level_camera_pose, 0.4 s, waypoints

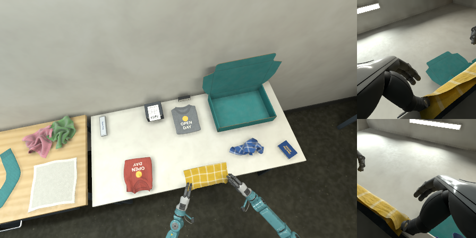R 247 1320 203, -68 31 67, -22 -95 22, 62, tips 15 8 124, 21 85 126, 4 86 125. L -2 1320 157, 27 31 91, -9 95 -30, 44, tips 15 -17 124, 21 -76 125, 4 -76 125. Base. Camera 1344, -5 90 42, 100 5 0
R562830301432531567478405522062t500500500i500500500m500500500 L500830289527531591491595470044t500500500i500500500m500500500 B500500500

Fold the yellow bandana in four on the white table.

R568829292436531570479405523062m500500501 L497827279527534590490594467044 B501499500
